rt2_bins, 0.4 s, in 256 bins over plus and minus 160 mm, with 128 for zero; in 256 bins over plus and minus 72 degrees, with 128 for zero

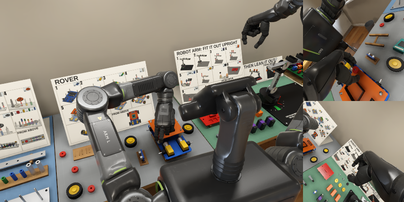R 461 -351 409, 0 0 -100, 91 42 0, 17, tips 15 24 124, 15 69 126, 6 44 74, -10 40 66, -21 40 59. L 380 44 104, 0 0 -100, 93 -36 0, 39, tips 14 -20 125, 24 -73 125, 7 -74 126, -10 -40 66, -22 -39 59. Base. Camera -156 249 758, 73 -23 -64, -30 -95 0

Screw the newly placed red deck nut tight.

0 128 128 128 128 128 128 207 128 128 128 128 128 128 128 128 128 128 128 128 128 128 128 127 127 134 128 128 194 152 128 128 128 128 128 128 128 128 128 128 128 128 128 128 128 128 128 128
